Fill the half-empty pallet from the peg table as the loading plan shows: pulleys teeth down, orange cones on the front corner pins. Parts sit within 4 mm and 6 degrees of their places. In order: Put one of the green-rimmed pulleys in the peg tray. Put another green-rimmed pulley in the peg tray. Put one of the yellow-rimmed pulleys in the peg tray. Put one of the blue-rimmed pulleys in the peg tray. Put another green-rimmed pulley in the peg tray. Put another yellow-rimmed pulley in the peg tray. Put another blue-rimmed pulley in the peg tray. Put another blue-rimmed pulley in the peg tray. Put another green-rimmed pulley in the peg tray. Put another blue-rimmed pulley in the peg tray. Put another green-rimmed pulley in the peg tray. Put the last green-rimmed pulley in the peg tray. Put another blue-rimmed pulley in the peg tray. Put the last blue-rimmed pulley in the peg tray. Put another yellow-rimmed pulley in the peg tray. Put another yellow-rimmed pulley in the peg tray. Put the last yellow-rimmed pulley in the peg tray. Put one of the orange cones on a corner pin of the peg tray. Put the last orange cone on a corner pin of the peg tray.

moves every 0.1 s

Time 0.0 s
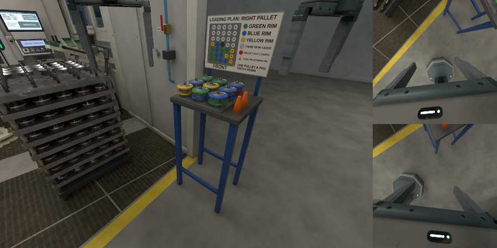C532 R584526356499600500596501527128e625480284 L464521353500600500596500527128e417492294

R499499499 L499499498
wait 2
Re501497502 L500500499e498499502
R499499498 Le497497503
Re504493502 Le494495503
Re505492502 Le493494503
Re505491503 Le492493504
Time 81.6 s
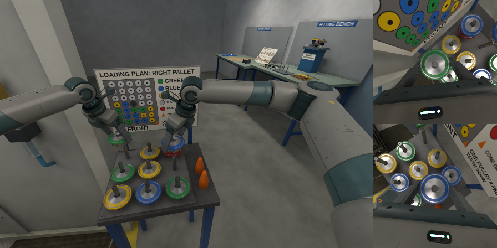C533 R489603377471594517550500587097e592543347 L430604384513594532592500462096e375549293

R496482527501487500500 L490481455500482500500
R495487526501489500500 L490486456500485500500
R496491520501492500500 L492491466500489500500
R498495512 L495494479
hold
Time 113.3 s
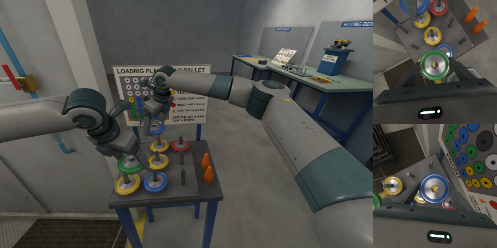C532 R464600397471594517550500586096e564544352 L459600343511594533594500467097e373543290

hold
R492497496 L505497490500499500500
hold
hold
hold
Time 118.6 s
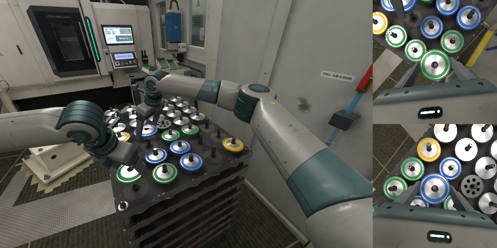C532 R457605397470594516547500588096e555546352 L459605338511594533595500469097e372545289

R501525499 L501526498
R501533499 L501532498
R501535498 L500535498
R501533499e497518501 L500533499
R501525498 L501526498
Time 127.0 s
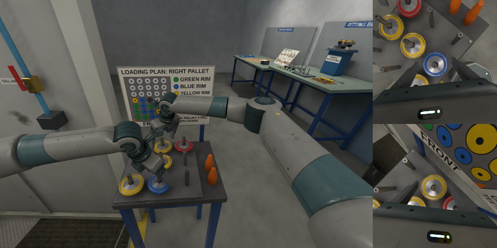C532 R472628407478594526577500564108e564557353 L478629351521594527579500439108e386561302

R500534499 L500534499
R500524498 L500524498
R500513498 L500514498
Le500503500
R500501499500499500500
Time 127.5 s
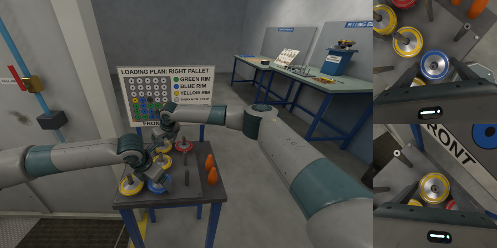C532 R472637407478594526577500564108e564562353 L478637351521594527579500439108e386568301

hold
hold
hold
R500499499500500500460 L501499499500500500460
R500499499500500500460 L501499499500500500460
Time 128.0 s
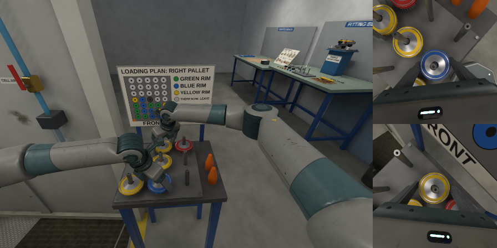C532 R472636407478594526576500565108e564562353 L478636351521594527579500439097e386567301

R500499499500500500460 L501499499500500500460
L500499499500500500490
L500499499500500500490
R501499499501500500460 L500499499500500500490
R501499499500500500490
R501499499500500500490
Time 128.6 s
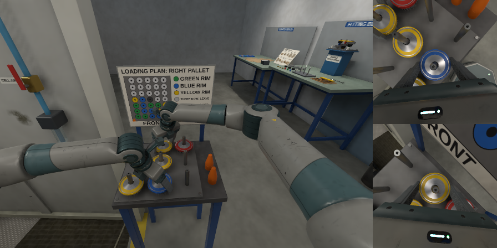C532 R472636407478594526576500565096e564562353 L478636351521594527579500439097e386567301

R501487499500500500490e499492500 L500487499
R500466499e500480501 L500466499
R500443499e499469500 L501443500
R500428498e499463499 L501427499
R501429496e497465499 L499429498
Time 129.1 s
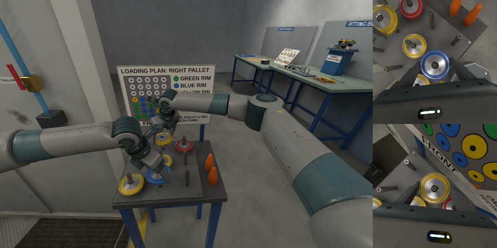C532 R472620407478594526576500565097e564554352 L478620351521594527579500439097e386558301

R500439493e498470498 L497439499
R498452490500496500500e499478498 L492453501500496500500
R496466487500488500500e500486499 L488467503500488500500
R493476484500481500500 L483477504500481500500
R490482482500476500500 L479482506501476500500
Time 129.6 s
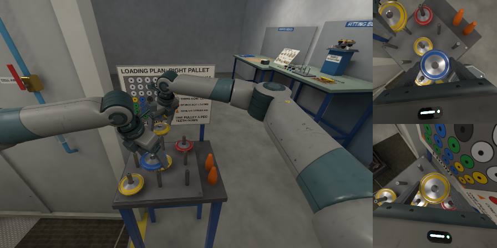C532 R471605403475594523567500574096e565545352 L474604352517594529586500450097e385547300

R487485479500474501500 L473485507501475500500
R484486477500474501500 L467486508500475500500
R481488475500474500500 L462488509500476500500
R478488473501475500500 L459490510500477500500
R480491477501479500500 L465492508500481500500
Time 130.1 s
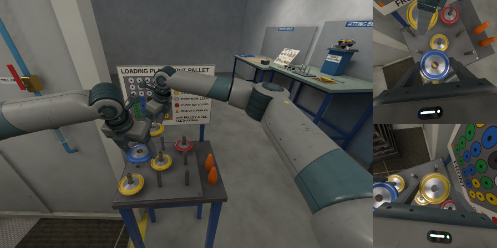C532 R464600394468594512537500593096e564545352 L461600356507594533598500481097e381543297

R486493484 L477494505
hold
R499497497500498500500
hold
hold
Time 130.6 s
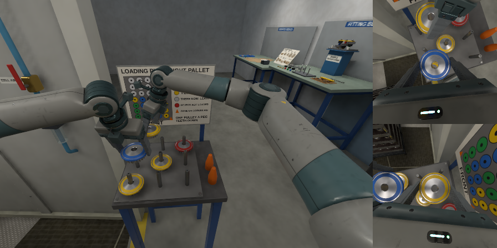C532 R461600392467594510529500596097e562546352 L456600357504594533599500488097e379542295

hold
hold
B502503505
B505508515
B509515526
B512521537
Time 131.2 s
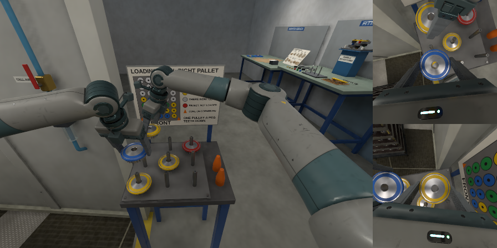C532 R461600392467594510529500596097e563546351 L456599358504594533599500488097e380542297

B515528547
R498498497500500500500 B517533557
B520537565
L500497497501500500500 B522540571
B523544576
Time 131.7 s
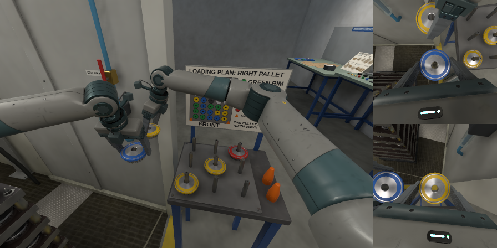C533 R461600392467594510529500596097e568546350 L456600357504594534599500488097e383542298

B523547581
B524548584
B525548584
B525548583
B524546581
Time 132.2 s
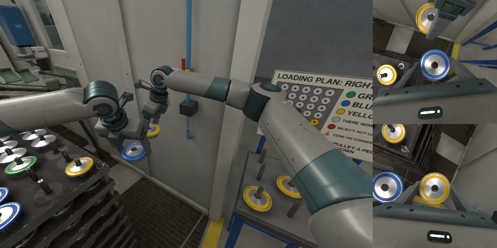C533 R461600391467594510529500596097e569546349 L457600357504594534599500488097e384542298

B522544577
B521541571
R502496498 B519537564
B517531556
B514526547
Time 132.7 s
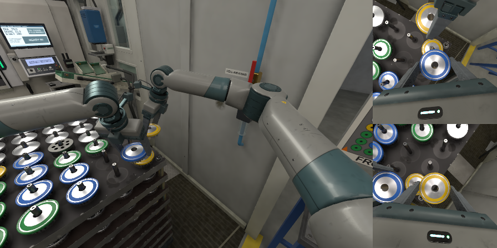C533 R462600391467594510529500596097e567546350 L457600357505594534599500488097e383542297

B512521537
B509515527
B505508515
hold
hold
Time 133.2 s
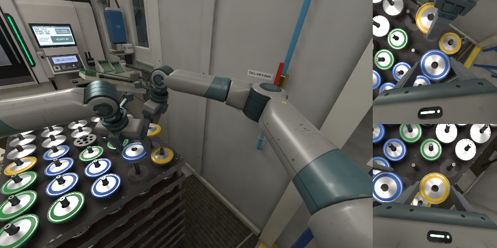C533 R462600392467594510529500596097e563546352 L457600357504594534599500488097e380542295

hold
hold
hold
hold
hold
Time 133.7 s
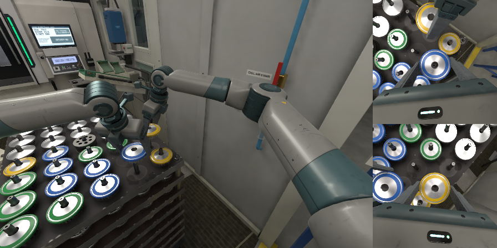C532 R461600392467594510529500596097e562546352 L457600357504594534599500488097e379542295

hold
R497502502 L498502497
R492507506500499500500 L495507496
R490512507 L493512495500499500500
R492513505 L494514496
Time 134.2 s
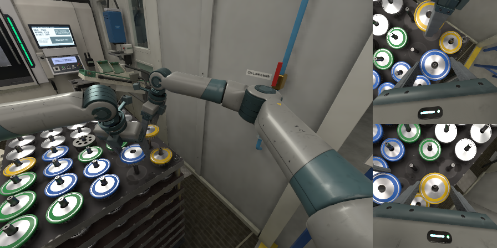C532 R459603394467594509528501596097e559547352 L455603357504594534599500488097e378544294

R496515502 L497515497
R499517500501500500500 L500518498
R501524499 L501524498
R501532499 L501532498
R501535499 L500535498
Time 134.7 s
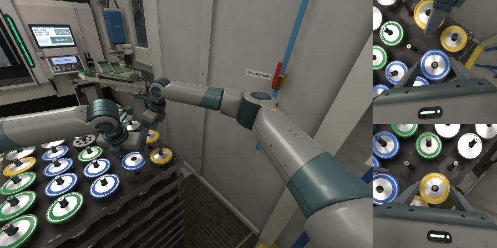C532 R458613394467594510528500596097e558553353 L455613357504594534599500489097e377550294

R501533499e497519501 L500533499
R501525498e497513501 L501526498
R501517498 L501518498
hold
hold
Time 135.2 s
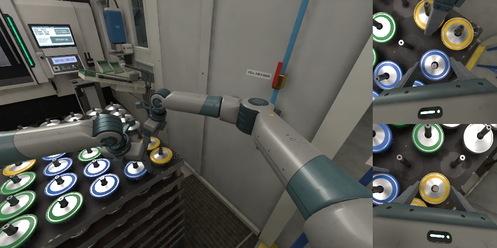C532 R458622394467594510528500596097e559558353 L455622356504594534599500489097e377556294

hold
hold
R500500499500500500514 L501500499500500500514
R500500499500500500512 L501500499500500500511
hold
R501500499
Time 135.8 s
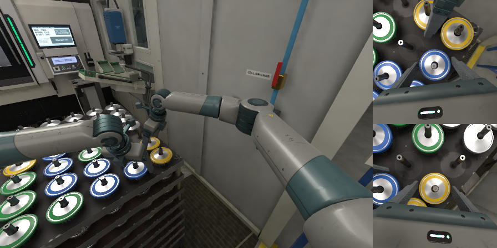C532 R458622395467594510528500596110e558558353 L455622357504594534599500489108e377557295

R501492499e497502500 L500492499e500493500
R501478499e497491500 L500478499e500494500
R501465498e498484500 L500464499e500478499
R501457498e496477499 L501457498e500474499
R511457499500503500500e506477499 L502457501500503500500
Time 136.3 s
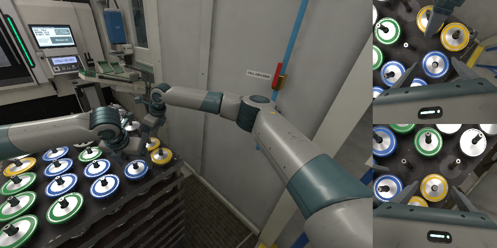C532 R458614394467594510528500596108e558554353 L455614357504594534599500489108e377552295

R529458501500508500500 L506462504500509500500
R549464502500512500500 L511468511500514500500
R564473502500512500500 L518474519500516501500
R567481502500510500500 L522480523500515501500
R562489501499507500500e552495492 L522485524500512500500
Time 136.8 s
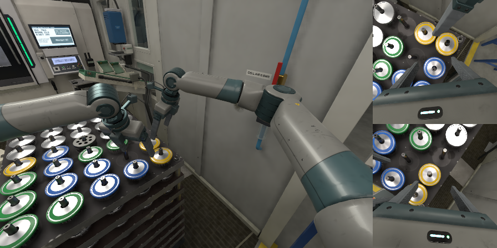C532 R476601396469594514540499592108e575547352 L459602362509594533596500473108e380545297

R546494501499504500500 L517491519501509500500
R527496499 L510495511
hold
hold
R500499499
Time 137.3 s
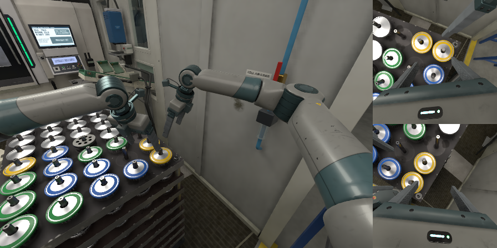C532 R487599396469594515543500590108e585546350 L463599367511594532594500466108e384544300

hold
hold
hold
B499499498
B496496491
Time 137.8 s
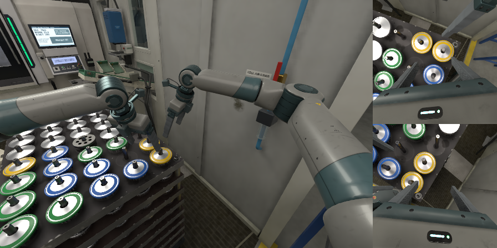C532 R487599396469594515543500590108e585546350 L463599367512594532594500466108e384544299

B492492480
B487488468
B483484457
B479481447
B475478438
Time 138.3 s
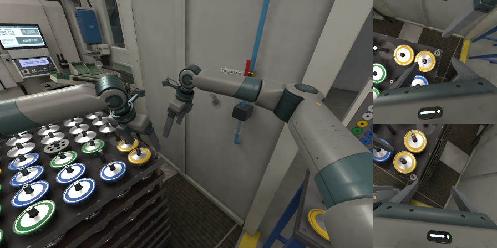C532 R487599396469594515543500590108e585545349 L463599366512594533594500465108e384544299

B471475431
B469473426
B468472421
L501498499500500500500 B466471417
B465471416
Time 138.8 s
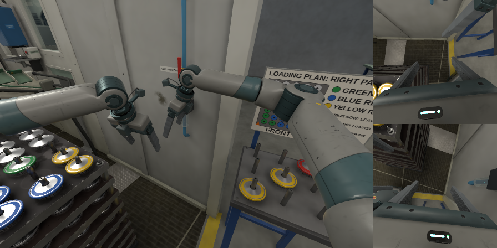C533 R487599396469594514543500590108e585545349 L463599366512594532594500466108e384544299

B466471417
B467471419
L498499498 B468472422
B470474427
B473477434
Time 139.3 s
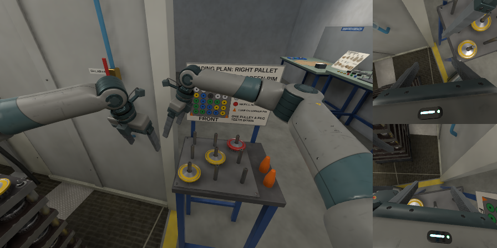C532 R487599396469594514543501590108e584546349 L463599367511594532594500466108e383544299

B477479442
B481483451
B485486461
B489490472
B493494484
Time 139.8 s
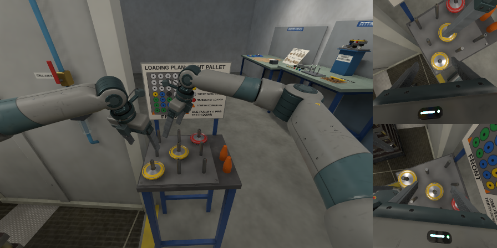C532 R487599396469594515543500590108e584546350 L463599367511594532594500466108e383544300

hold
hold
hold
hold
hold
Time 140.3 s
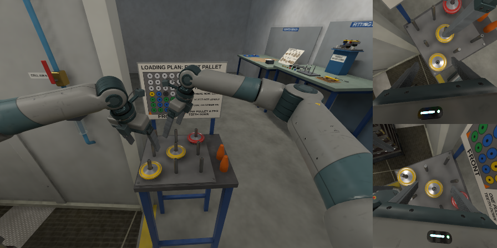C532 R487599396469594514543500590108e585546349 L463599367512594532594500466108e384544299

hold
hold
hold
R502513499 L502513500
R505528499500501500500 L504528500
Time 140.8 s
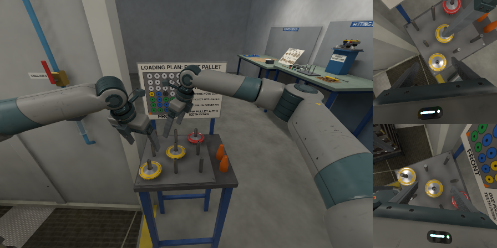C532 R487600396469594515543500590108e585546350 L463600367512594532594500466108e384545300

R507547499 L505548500500501500500
R506558500501502500500 L505559500
R504562499e504532501 L503563499
R502560498e501530500 L502559499e501528502
R501552498 L500552498e501531500
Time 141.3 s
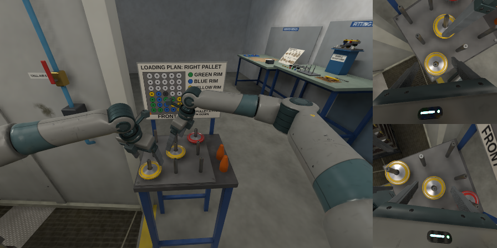C532 R489621396470594516545500589108e587557349 L465621367512594532594500465108e384557301

R500544498 L500544498e500527499
R500534498 L500534499
R500525498 L499525499
R500514499 L500514499
hold
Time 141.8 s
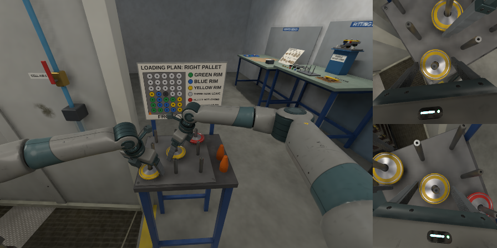C532 R489636396470594516545500589108e587564349 L465636367512594532594500465108e385566301

L500501499
hold
hold
R499499499500500500460 L500499499500500500460
R500499499500500500460 L500499499500500500460
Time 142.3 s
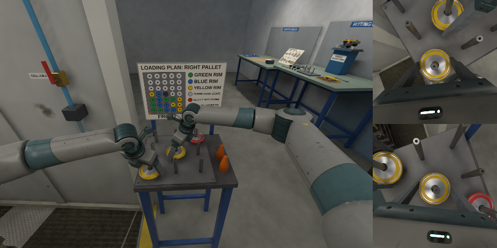C532 R489636396470594516545500589097e587565349 L465636367512594532594500465096e385566301

R500499499500500500460 L500499498500500500460
R500499499500500500490 L500499499500500500490
R500487499500500500490 L500487499500500500490
R500465499500500500490 L500466499500500500490
R499443499 L500443499
R500428498 L500429498
